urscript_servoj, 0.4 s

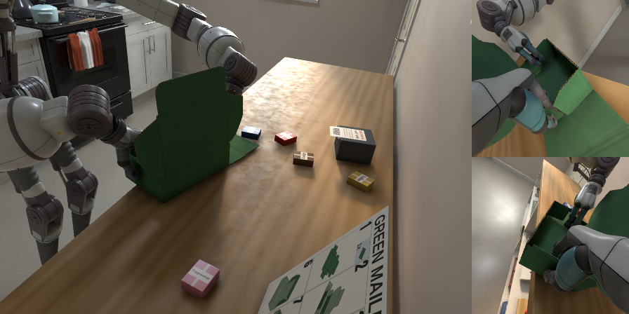R joints 36 38 -24 106 68 -79 -38, 606 -182 893, 0 0 -100, 34 94 0, 4, tips 22 48 150, 30 72 153, 7 73 152. L joints 76 35 -75 81 103 -61 -81, 719 45 890, 20 -11 -97, 35 94 -4, 1, tips 20 -43 154, 30 -62 155, 7 -65 153. Torso joints 536. Base. Camera 1085 -781 1416, -29 80 -52, 92 38 7
servoj([0.6252, 0.6574, -0.4176, 1.8586, 1.1804, -1.3792, -0.6661]) # right
rq_move(246) # right
set_thumb([0.022, 0.048, 0.150]) # right
set_index([0.030, 0.072, 0.153]) # right
set_middle([0.007, 0.073, 0.152]) # right
servoj([1.3234, 0.6048, -1.3113, 1.4185, 1.7905, -1.0571, -1.4119]) # left
rq_move(253) # left
set_thumb([0.020, -0.043, 0.154]) # left
set_index([0.030, -0.062, 0.155]) # left
set_middle([0.007, -0.065, 0.153]) # left
set_torso([0.536])
set_base([0.000, 0.000, 0.0000])

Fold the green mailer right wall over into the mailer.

servoj([0.6251, 0.6543, -0.4213, 1.8505, 1.1800, -1.3778, -0.6718]) # right
rq_move(255) # right
set_thumb([0.025, 0.072, 0.140]) # right
set_index([0.029, 0.053, 0.146]) # right
set_middle([0.007, 0.066, 0.150]) # right
servoj([1.3539, 0.6443, -1.2845, 1.4864, 1.7966, -1.0971, -1.3596]) # left
rq_move(202) # left
set_thumb([0.021, -0.033, 0.153]) # left
set_index([0.030, -0.081, 0.154]) # left
set_middle([0.006, -0.081, 0.154]) # left
